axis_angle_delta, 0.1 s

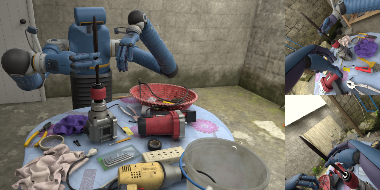R 1047 -33 1052, -40 92 0, 92 40 1, 9, tips 14 29 144, 24 53 142, 6 53 143, -9 35 57. L 898 98 971, 14 -8 -99, -85 50 -17, 46, tips 15 -11 144, 23 -71 142, 6 -72 142, -9 -31 70. Camera 1753 -85 1203, -88 28 -38, 28 96 4

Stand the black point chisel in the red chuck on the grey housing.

right position: 0.0 0.0 -0.4; gripper: 0.0; thumb: 0.3 3.0 -0.4; index: -0.3 -1.5 -0.7; middle: 0.0 -1.3 -0.7; ring: 0.0 -0.1 0.1
left position: 0.0 0.0 0.0; rotation: -0.89 -0.17 -0.41 0.1; gripper: 4.6; thumb: 0.0 0.0 0.0; index: 0.0 0.0 0.0; middle: 0.0 -0.1 0.0; ring: 0.0 0.0 0.0
